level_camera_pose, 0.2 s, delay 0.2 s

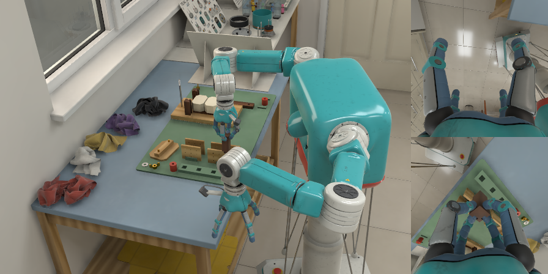R 16 1039 1509, 0 100 0, -95 0 32, 16, tips 0 -16 123, 17 0 123, 0 13 121, -15 0 122. L 28 1006 1024, 0 100 0, -54 0 84, 126, tips 0 73 123, 73 0 123, 0 -73 123, -73 0 123. Base. Camera 1224, -3 57 82, 100 6 0
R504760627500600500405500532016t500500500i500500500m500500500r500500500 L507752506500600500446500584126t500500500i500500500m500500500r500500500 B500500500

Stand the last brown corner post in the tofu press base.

R503760645500600500405500532001t500514493i480496488m502490495r514496493
